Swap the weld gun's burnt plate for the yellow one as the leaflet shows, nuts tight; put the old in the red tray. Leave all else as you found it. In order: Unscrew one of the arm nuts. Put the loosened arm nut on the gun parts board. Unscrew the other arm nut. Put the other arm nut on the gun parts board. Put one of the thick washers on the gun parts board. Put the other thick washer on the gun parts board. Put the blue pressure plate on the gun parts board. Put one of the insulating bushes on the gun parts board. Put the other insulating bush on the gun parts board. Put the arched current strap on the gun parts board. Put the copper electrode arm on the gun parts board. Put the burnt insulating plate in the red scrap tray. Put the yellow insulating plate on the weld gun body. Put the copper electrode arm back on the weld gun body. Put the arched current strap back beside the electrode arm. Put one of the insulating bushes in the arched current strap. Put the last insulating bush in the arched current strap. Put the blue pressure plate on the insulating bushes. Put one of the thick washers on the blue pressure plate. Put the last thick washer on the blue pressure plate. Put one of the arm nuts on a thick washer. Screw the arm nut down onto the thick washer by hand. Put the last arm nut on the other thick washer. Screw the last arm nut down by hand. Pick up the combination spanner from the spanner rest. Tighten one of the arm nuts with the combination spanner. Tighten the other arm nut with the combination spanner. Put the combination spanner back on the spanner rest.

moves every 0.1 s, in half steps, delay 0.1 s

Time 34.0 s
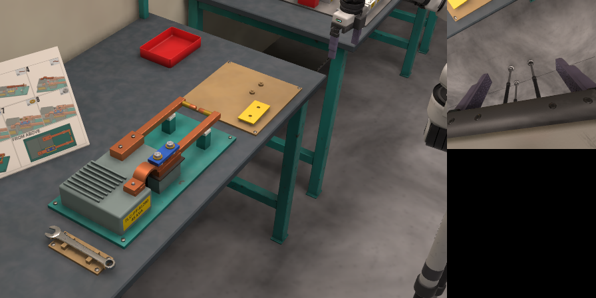C539 R599732651501600500567499574110e685697638

hold
B503502500
B510508500
B520515500
B530523500
B539530500
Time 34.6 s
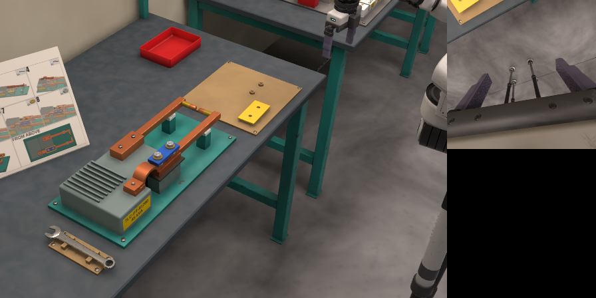C539 R593732651500600500567499574110e681697639

B546536499
B551539499
B554541499
B554541500
B552539500
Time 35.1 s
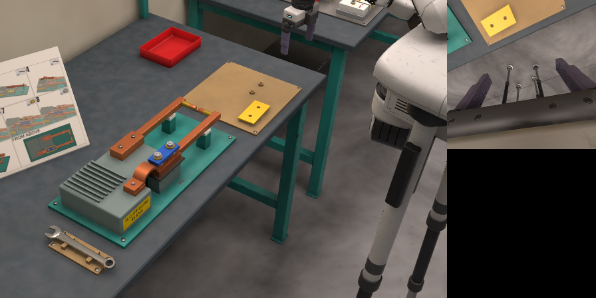C539 R562732654501600500567499574110e651697641

B548536500
B542532499
B535527499
B526520500
B515512500
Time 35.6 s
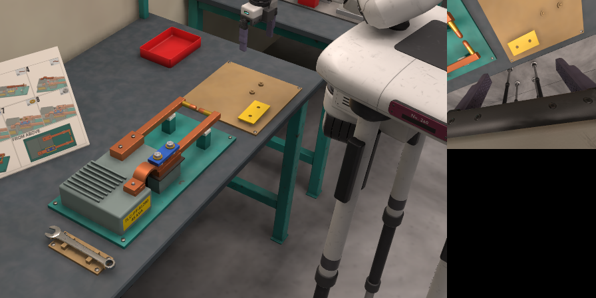C539 R534733657501600500568499574110e622697644

hold
hold
hold
hold
hold
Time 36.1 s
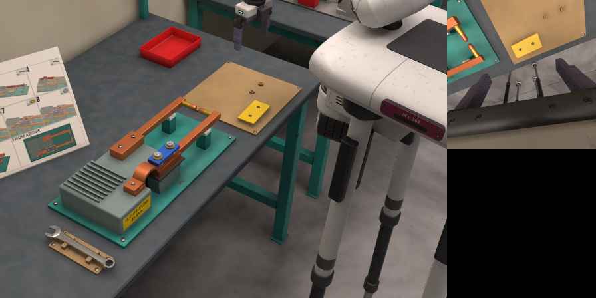C539 R531732657501600500568499574110e617697644

hold
hold
R491504488500518500460
R481508474500538502460
R469514454500564502460
R459518440498586500460e475478498
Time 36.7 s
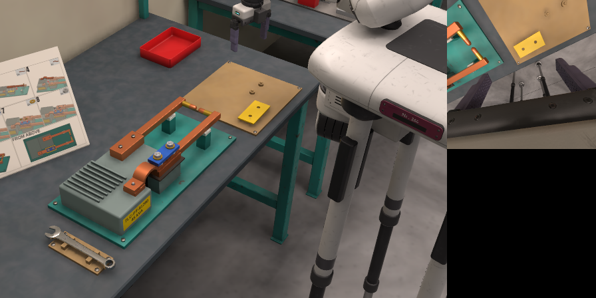C539 R529733655500600500576500565108e616695644

R452520429498600500460e464470496
R450522428498606500460e459478501
R451520425500606500460e456472496
R449522426498606500460e448492508
R450522428498606500472e443506518
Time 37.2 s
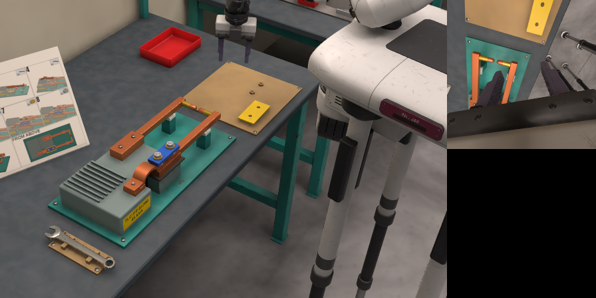C539 R518738638500600500599500485056e607688643

R450522428498606500500e437514521
R452520427500606500500e432510516
R451520425500608500500e429510513
R449522426498608500500e424512510
R449522426498606500500e418520511
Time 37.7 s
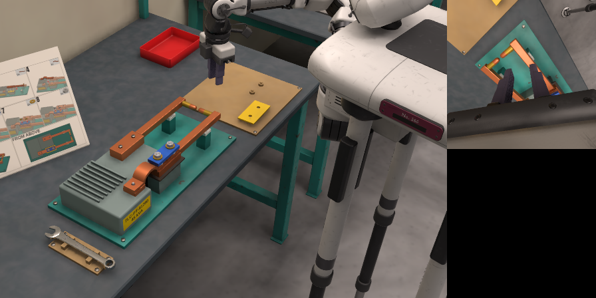C539 R505744619501600500546500411028e590690647

R452522427500606500500e414528510
R451522425500608500500e410526503
R449522424500610500500e410518493
R447522422500612500500e408516487
R447522422500612500500e408526485
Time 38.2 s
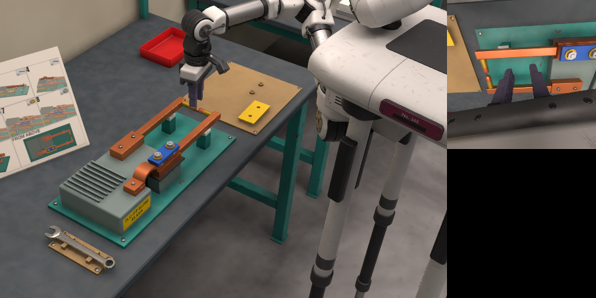C539 R492750600501600500454500411028e568695648

R449522424498612500500e404544484
R449522424500612500500e404544477
R456520436500596500500e422530475
R468514452500568502500e449508475
R483506473500540502500
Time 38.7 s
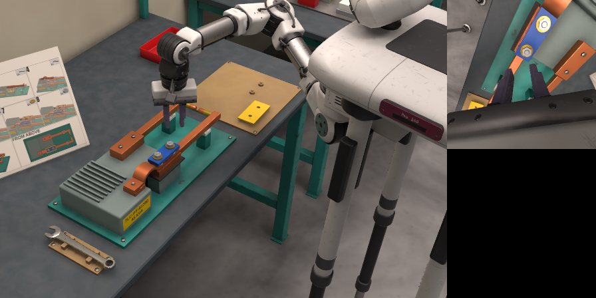C539 R479755581501600500401501487028e544703642

R493502489
hold
hold
R500500502
hold
hold
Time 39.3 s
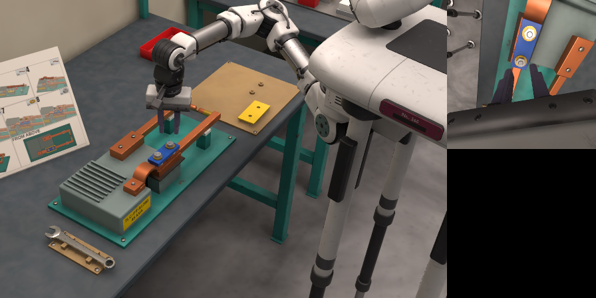C539 R476756577500600500400500504028e540702640

R502500501
hold
hold
hold
R500512498
R500524498
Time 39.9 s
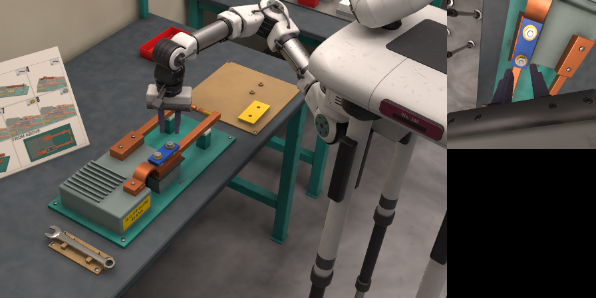C539 R477756577500600500400500504028e541702641

R500540500498500499500
R500548502
R501544504500502500500
R500532502500502502472
R502518500500500500500
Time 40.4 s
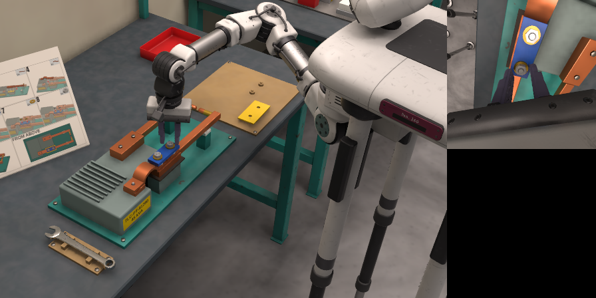C539 R477766577500600500400500505028e540706642

hold
hold
R500500500500492500500
R500500500500452500500
R500500500500408500500
